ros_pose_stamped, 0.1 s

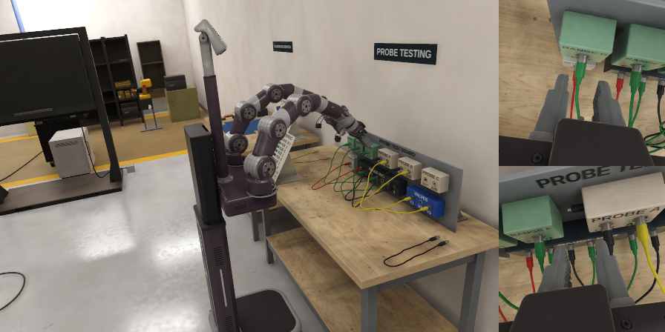R 662 -24 278, 64 0 -77, 0 -100 0, 28. L 661 216 279, 55 0 -84, 0 -100 0, 28. Base. Camera -328 -1508 867, 24 90 -35, 95 -29 -10
right_pose: {position: {x: 0.6625, y: -0.0237, z: 0.2783}, orientation: {x: 0.940, y: 0.001, z: 0.341, w: 0.001}}
right_gripper: {position: 0.0282}
left_pose: {position: {x: 0.6610, y: 0.2157, z: 0.2785}, orientation: {x: -0.958, y: 0.001, z: -0.287, w: 0.001}}
left_gripper: {position: 0.0284}
base: {forward: 0.0000, left: 0.0000, turn_left: 0.000}

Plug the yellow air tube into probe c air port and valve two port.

right_pose: {position: {x: 0.6625, y: -0.0246, z: 0.2783}, orientation: {x: 0.940, y: 0.001, z: 0.341, w: 0.001}}
left_pose: {position: {x: 0.6610, y: 0.2147, z: 0.2788}, orientation: {x: -0.958, y: 0.001, z: -0.286, w: 0.001}}
base: {forward: 0.0000, left: 0.0026, turn_left: 0.000}
